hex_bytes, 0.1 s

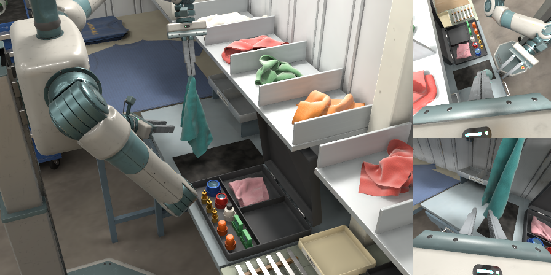R -165 1034 1526, 63 47 62, 70 0 -71, 32. L -71 832 1556, 8 90 -43, -98 0 -18, 2. Base. Camera 1191, -1 58 82, 100 2 0

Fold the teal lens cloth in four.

800800800800800800BF2800800800800800800FFF800800800
